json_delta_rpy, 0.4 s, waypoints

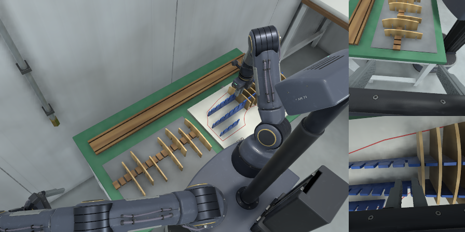R 345 -441 104, 0 0 -100, -11 -99 0, 16. L 395 510 211, -9 -76 -64, -99 11 0, 110. Base. Camera -22 465 1191, 37 -42 -83, -69 -72 5

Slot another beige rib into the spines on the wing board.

{"right": {"position": {"x": 13.2, "y": 147.6, "z": 1.1}, "rotation": {"roll": 0.0, "pitch": 0.1, "yaw": 0.0}, "grip": 0.19}, "left": {"position": {"x": 0.0, "y": 0.6, "z": -0.3}}}
